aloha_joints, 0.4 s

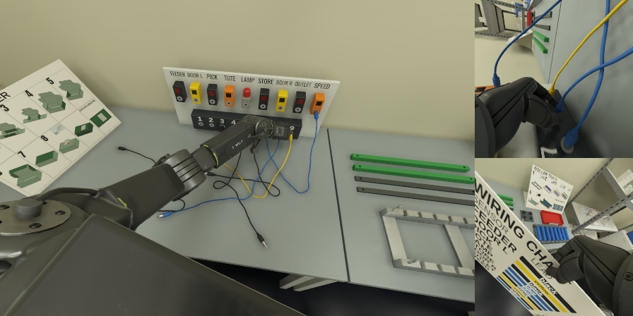R joints 42 113 -43 66 108 -72 -7, 288 -727 1273, -16 11 -98, 83 -52 -19, 0, tips 12 34 104, 17 44 105, 4 43 104, -11 41 102, -23 41 92. L joints 42 10 -39 49 -127 32 98, 691 90 911, 63 17 -76, -26 97 0, 6, tips 13 -27 105, 13 -53 105, 6 -38 52, -8 -36 47, -19 -36 43. Torso joints 872. Base. Head 23 54. Camera 120 25 1532, 53 23 -81, 39 -92 0
[0.739, 0.173, -0.676, 0.848, -2.214, 0.550, 1.717, 0.07, 0.013, -0.027, 0.105, 0.013, -0.053, 0.105, 0.006, -0.038, 0.052, -0.008, -0.036, 0.047, -0.019, -0.036, 0.043, 0.732, 1.968, -0.758, 1.148, 1.893, -1.251, -0.122, 0.00, 0.012, 0.034, 0.104, 0.017, 0.044, 0.105, 0.004, 0.043, 0.104, -0.011, 0.041, 0.102, -0.023, 0.041, 0.092, 0.872, 0.000, 0.000, 0.000, 0.400, 0.951]

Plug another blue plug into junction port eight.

[0.717, 0.197, -0.675, 0.929, -2.268, 0.581, 1.788, 0.18, 0.012, -0.020, 0.104, 0.013, -0.058, 0.105, 0.006, -0.037, 0.060, -0.008, -0.034, 0.053, -0.018, -0.033, 0.047, 0.733, 1.971, -0.757, 1.150, 1.894, -1.252, -0.121, 0.00, 0.014, 0.064, 0.087, 0.016, 0.022, 0.092, 0.004, 0.037, 0.101, -0.010, 0.038, 0.101, -0.023, 0.041, 0.092, 0.872, 0.000, 0.000, 0.000, 0.400, 0.951]
